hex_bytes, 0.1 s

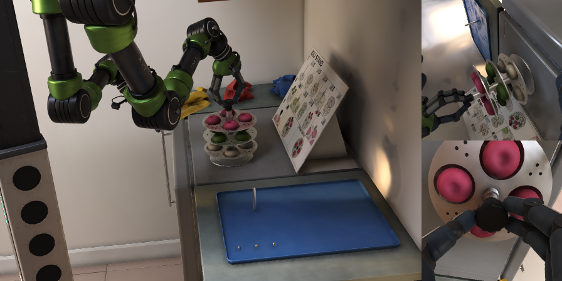R 11 656 1684, -2 100 -1, -91 -2 -41, 25, tips 0 -23 145, 12 19 146, -12 19 147. L -240 718 1757, 57 35 -74, 9 87 48, 126, tips 0 75 145, 12 -74 147, -12 -74 147. Base. Camera 1704, -3 42 91, 100 7 0

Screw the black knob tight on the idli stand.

7FF7FC8058097F497BEB0800800800800800800800800800800800800800800800000800800800800800800800800800800800800
